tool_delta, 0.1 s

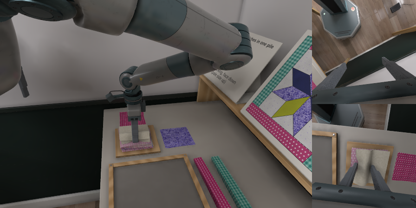R -82 550 674, 0 100 2, -14 -2 99, 48. L -604 405 767, 0 100 0, -99 0 15, 128. Base. Camera 598, 1 51 86, 100 -1 0

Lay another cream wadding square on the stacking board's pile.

R500504501500500500500 L500500500 B500500500
